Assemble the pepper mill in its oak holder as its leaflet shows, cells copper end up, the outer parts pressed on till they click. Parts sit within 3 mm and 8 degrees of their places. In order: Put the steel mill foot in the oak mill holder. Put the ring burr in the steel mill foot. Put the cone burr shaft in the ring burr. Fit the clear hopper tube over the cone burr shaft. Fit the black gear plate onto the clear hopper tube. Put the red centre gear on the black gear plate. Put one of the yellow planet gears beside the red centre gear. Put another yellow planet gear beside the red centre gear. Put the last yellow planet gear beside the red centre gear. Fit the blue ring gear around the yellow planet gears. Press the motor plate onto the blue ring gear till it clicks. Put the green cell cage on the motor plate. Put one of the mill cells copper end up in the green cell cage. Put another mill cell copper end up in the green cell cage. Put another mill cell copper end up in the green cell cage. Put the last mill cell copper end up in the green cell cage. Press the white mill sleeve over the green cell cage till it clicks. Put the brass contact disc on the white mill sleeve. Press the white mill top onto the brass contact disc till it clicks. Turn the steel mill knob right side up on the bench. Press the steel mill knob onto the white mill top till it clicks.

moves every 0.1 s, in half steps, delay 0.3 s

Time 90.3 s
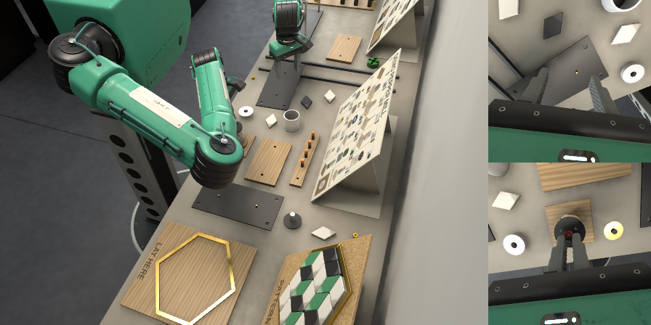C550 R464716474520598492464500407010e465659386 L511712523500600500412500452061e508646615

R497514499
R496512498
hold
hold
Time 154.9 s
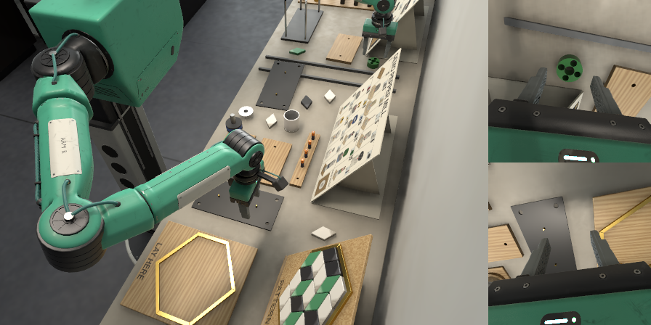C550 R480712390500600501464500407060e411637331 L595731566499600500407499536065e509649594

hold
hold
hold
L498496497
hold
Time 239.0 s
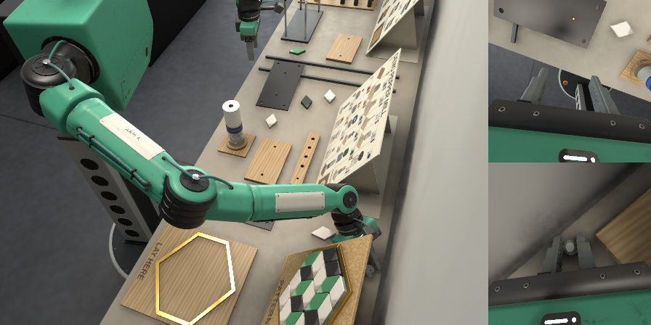C550 R554739357539577449420500439021e452655361 L483695531500600500484500401061e458641621

R431478559518488517500
R424482559522484524500
R422484560525482525500
R424488556525482525500
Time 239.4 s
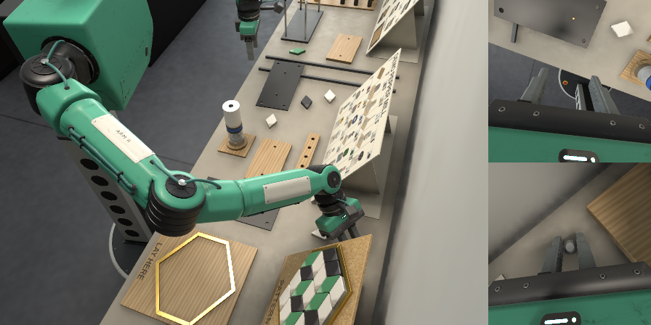C550 R543733368538580453422500437021e448650354 L483694531500600500484500401061e458641621

R430494551525482525500
R447498540525486525500
R460502530523490526500
R468504525521492527500 L500500500
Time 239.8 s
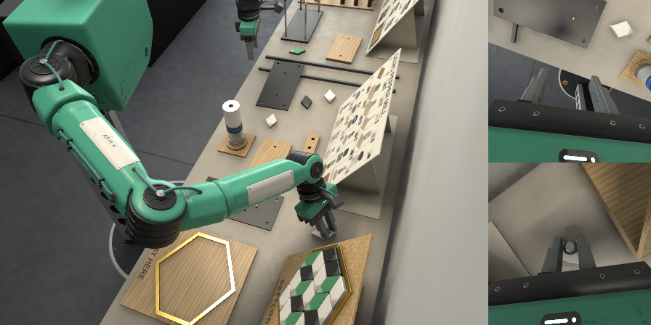C550 R528730380528592472431499427021e441646346 L483694531500600500484500401061e458641621

R472506520521492530500
R473506517523494533500
R475506516523494533500
R476504515523494530500
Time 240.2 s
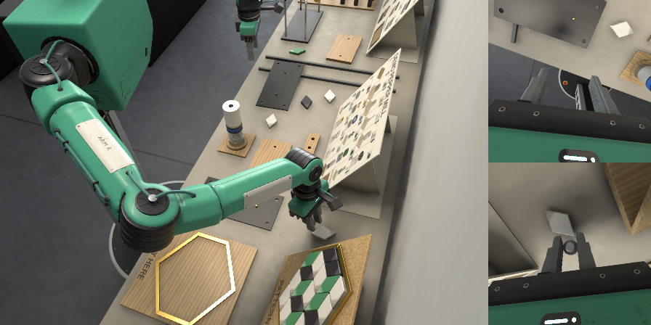C550 R520730386513599489437499422021e439646344 L483695531500600500484500401061e458641621

R478506514522492531500
R478506514522492531500
R478508514522494531500
R480506513522494531500
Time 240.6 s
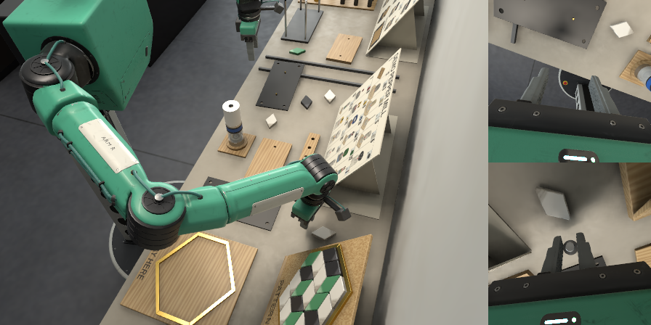C550 R515732389490599505441498419021e441648346 L483695531500600500484500401061e458641621

R481506512522494531500
R482506509522494531500
R484508508521494530500
R485514507514494519500
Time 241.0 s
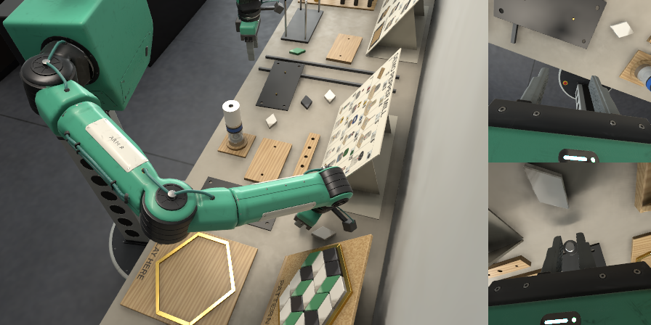C550 R511734392467592520446499416021e445652351 L483695531500600500484500401061e458641621

R489520505505498508500
R492522503
R494522499500500500500
hold
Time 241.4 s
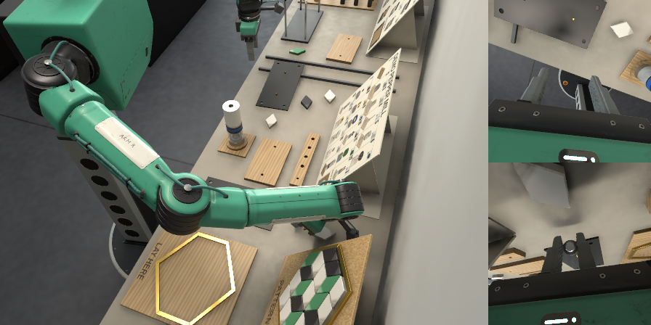C550 R509736394451582529449500414021e450658359 L483695531500600500484500401061e458641621

hold
hold
hold
R497502499
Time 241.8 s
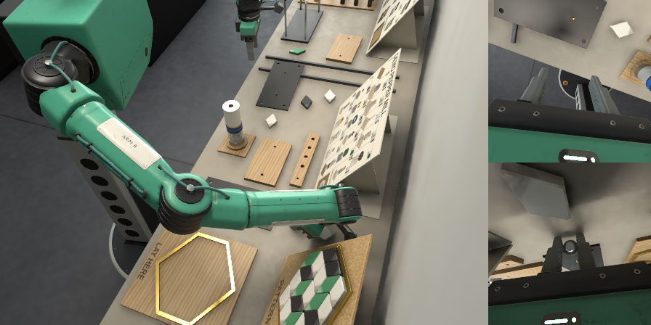C550 R508740394451582529449500414021e450660360 L483695531500600500484500401061e458641621

R497504502
R497504502 L497498499
hold
hold
R497502499500500500514
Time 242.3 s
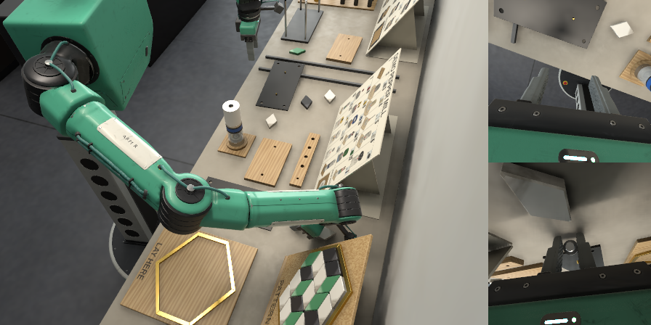C550 R508741394451582529449500414021e450661360 L483695531500600500484500401061e458641621

R497502499500500500507
hold
hold
hold
hold
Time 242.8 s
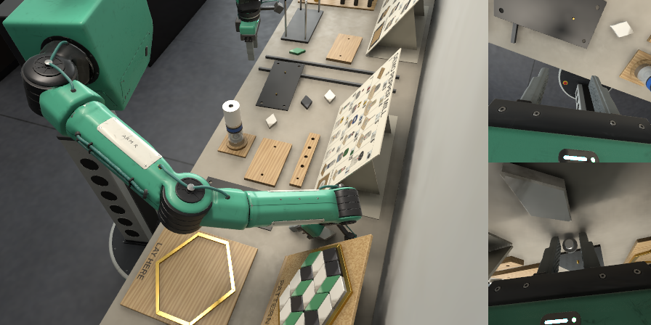C550 R508741394451582529449500414028e450661361 L483695531500600500484500401061e458641621

hold
hold
R496498500500500500513
R497496499499500498500
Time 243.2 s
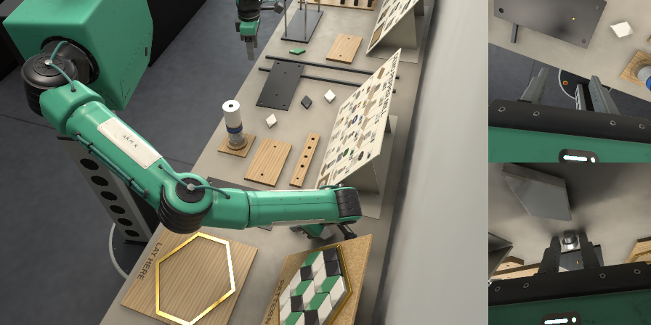C550 R508741394451582529449500414028e450661361 L483695531500600500484500401061e458641621

R499492498494494487500
R500490496487488475500
R500490496483492468500
R501494497483498468500e477470463
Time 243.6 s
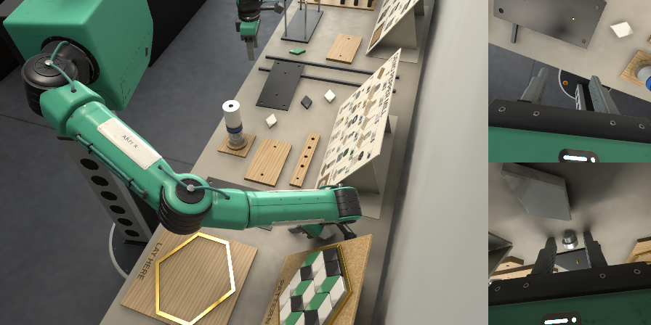C550 R508741394451583529449500414041e450661360 L483695531500600500484500401061e458641621

R499498498483500468500
R500500500484500467500
R500500500484500467500
R502500499484500467500
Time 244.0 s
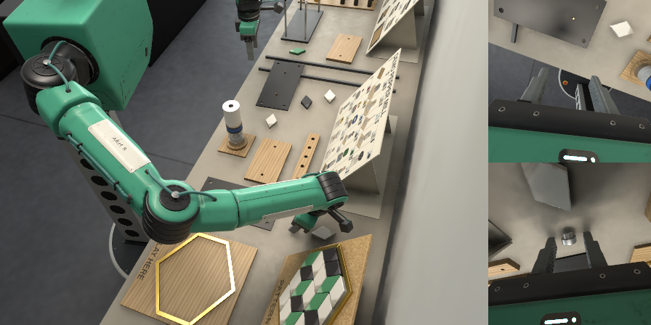C550 R509739393469594516454500411041e445655352 L483695531500600500484500401061e458641621

R502498499484500467500
R499498498484500467500
R499498498483500468500
R497498499484500470500
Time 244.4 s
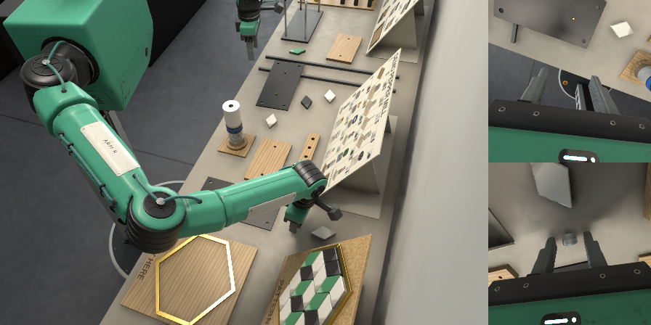C550 R509740393492600504454500411041e440651346 L483695531500600500484500401061e458641621

R499498498485500469500
R499498498484500467500
R500500500484500467500
R500500500483500468500
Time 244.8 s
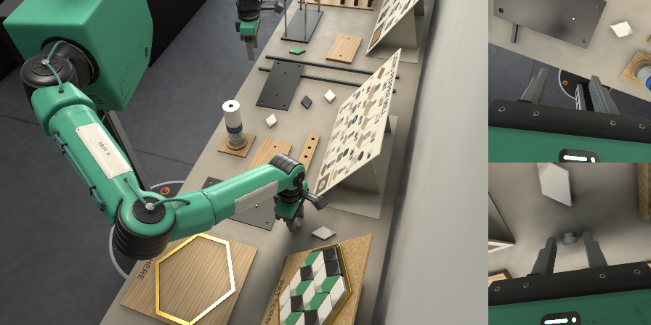C550 R509740393514599492454500411041e436650342 L483695531500600500484500401061e458641621

R500502500483500468500
R502502499484500470500
R499502498490500480500
hold
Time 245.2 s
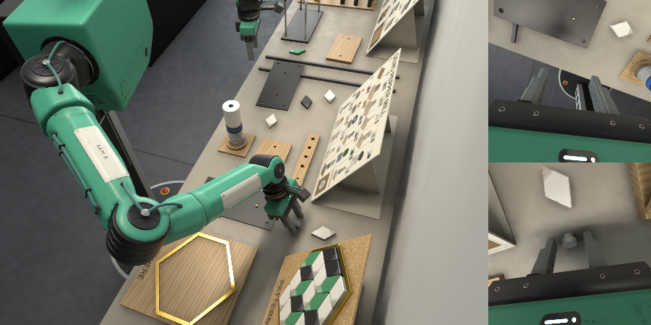C550 R510740393537591481454500411041e433651340 L483695531500600500484500401061e458641621

hold
hold
hold
R498498501500500500493
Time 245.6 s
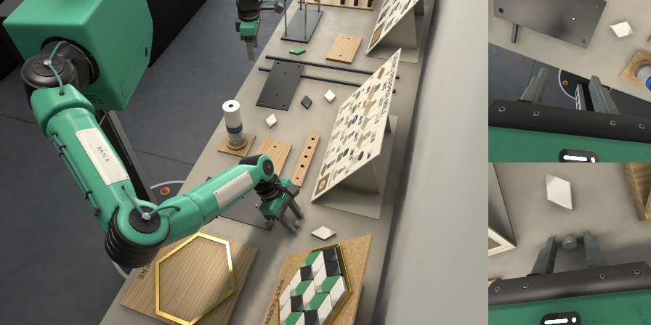C550 R510740392547585476454500411041e431654340 L483695531500600500484500401061e458641621

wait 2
R497498499500500500493
hold
R498498501500500500493
hold
